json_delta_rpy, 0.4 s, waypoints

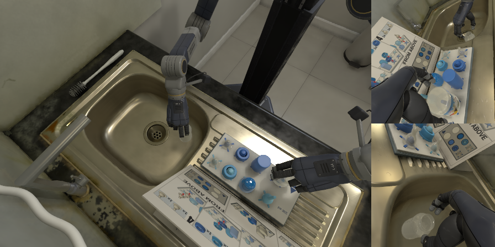R 536 -37 122, 0 0 -100, 71 71 0, 50, tips 15 14 124, 23 79 125, 6 79 125, -10 40 66, -22 39 60. L 495 329 275, 0 0 -100, -71 70 0, 76, tips 15 -1 125, 24 -92 125, 6 -93 125, -10 -40 66, -22 -40 59. Base. Camera 748 197 835, -28 -30 -91, -66 75 -4

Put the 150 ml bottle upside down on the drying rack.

{"right": {"position": {"x": 0.9, "y": 0.5, "z": -15.2}, "thumb": {"thumb_x": 0.2, "thumb_y": -0.1, "thumb_z": 0.0}, "index": {"index_x": 0.0, "index_y": 0.1, "index_z": 0.0}, "middle": {"middle_x": 0.0, "middle_y": -0.1, "middle_z": 0.0}, "ring": {"ring_x": -0.1, "ring_y": 0.5, "ring_z": 0.0}, "little": {"little_x": 0.2, "little_y": 0.0, "little_z": 0.4}}, "left": {"position": {"x": 0.2, "y": 0.3, "z": 25.0}, "rotation": {"roll": 0.0, "pitch": 0.1, "yaw": 0.0}, "grip": 0.80, "thumb": {"thumb_x": 0.1, "thumb_y": -0.1, "thumb_z": 0.0}, "index": {"index_x": 0.1, "index_y": -0.2, "index_z": 0.0}, "middle": {"middle_x": -0.1, "middle_y": -0.3, "middle_z": -0.2}, "ring": {"ring_x": 0.0, "ring_y": 0.3, "ring_z": -0.1}, "little": {"little_x": 0.0, "little_y": -0.2, "little_z": 0.0}}, "base": {"forward": -0.1, "left": -0.1, "turn_left": 0.0}}
